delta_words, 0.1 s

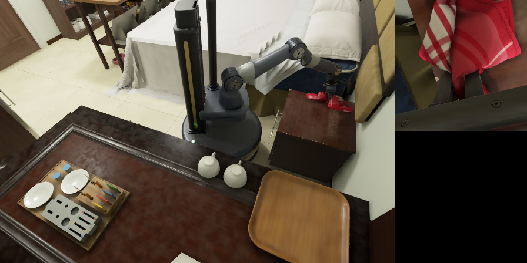R 817 978 1079, 23 97 -11, -44 0 -90, 11. Base. Camera 996, -6 75 65, 100 8 0

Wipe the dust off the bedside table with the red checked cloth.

R right 22 down 1 near 16 tipnear 3 tipright 7 close 5 B500500500
